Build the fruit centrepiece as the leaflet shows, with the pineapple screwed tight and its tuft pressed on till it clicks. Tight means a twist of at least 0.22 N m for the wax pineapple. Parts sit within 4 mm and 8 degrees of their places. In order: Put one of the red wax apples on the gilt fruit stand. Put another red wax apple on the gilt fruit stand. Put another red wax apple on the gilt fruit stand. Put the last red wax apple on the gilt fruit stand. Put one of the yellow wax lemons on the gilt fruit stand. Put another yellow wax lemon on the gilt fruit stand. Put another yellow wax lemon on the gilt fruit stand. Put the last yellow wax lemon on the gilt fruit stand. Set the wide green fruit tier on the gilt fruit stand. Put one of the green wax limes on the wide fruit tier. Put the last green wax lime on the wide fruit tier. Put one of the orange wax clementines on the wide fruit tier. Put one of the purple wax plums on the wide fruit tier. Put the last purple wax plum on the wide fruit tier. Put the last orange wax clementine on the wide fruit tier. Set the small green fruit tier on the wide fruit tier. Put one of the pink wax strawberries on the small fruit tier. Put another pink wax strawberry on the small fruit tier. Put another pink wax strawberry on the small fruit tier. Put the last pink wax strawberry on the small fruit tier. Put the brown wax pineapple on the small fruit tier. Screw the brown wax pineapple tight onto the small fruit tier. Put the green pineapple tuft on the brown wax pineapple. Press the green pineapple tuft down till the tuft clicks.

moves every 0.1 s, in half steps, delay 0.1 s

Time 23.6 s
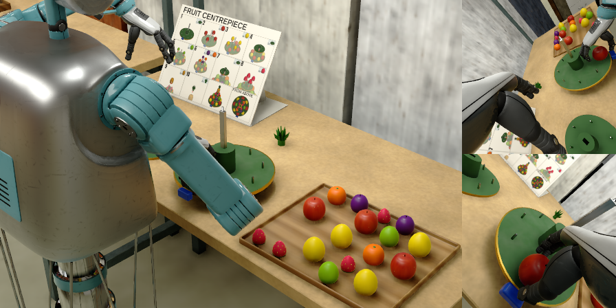C530 R473740631501600500559499580070t515504624i521589626m504589625e499712553 L440690702501600500402501519096t515512623i521394624m504394625e352668698

R506440496500496500500
R513434489498492500500
R532440470498482500500
R554458452500472500500
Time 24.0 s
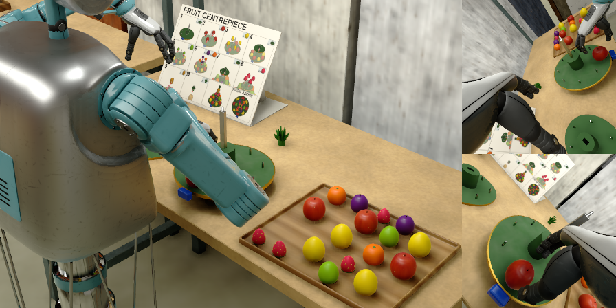C530 R475728630500600500556500583070t515504624i521589626m504589625e502709556 L440690702501600500402501519096t515512623i521394624m504394625e351668698

R570482443500466500500
R578504444500464502500e562426372
R584512452500464502500
R589512462500466500500
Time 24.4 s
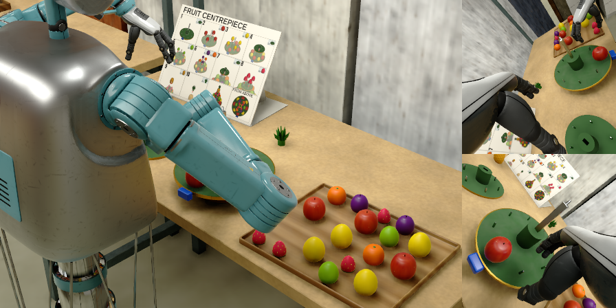C530 R492726617500600500530500595070t515504624i521589626m504589625e517693529 L440690702501600500402501519096t515512623i521394624m504394625e351668698

R592510475500466500500
R596510481500466500500
R599512487500464500500
R599514489500464500500
